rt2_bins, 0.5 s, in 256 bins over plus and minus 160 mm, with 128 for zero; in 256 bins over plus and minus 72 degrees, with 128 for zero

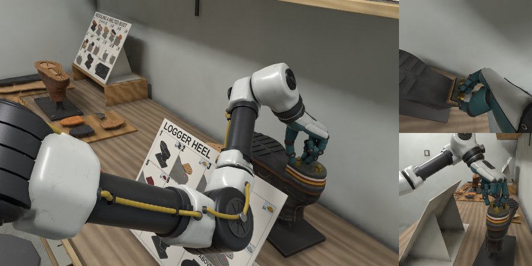R 490 -599 239, 1 0 -100, 37 -93 0, 20, tips 15 29 124, 24 64 125, 6 64 125, -10 41 63, -21 39 57. Base. Camera -267 -396 658, 90 4 -44, 7 -100 4

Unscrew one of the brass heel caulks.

0 129 129 128 128 128 46 201 128 128 128 128 128 128 128 128 128 128 127 129 128 127 129 128 128 128
